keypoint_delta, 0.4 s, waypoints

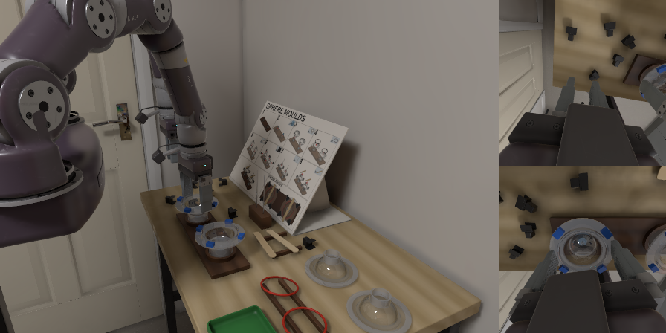R -143 407 838, 0 100 0, 58 0 -81, 94. L -234 351 1017, -1 100 0, 44 0 -90, 28. Base. Camera 483, 0 35 94, 100 1 0

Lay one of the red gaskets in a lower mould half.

R501483497523499468478500535 L500500500 B500500500
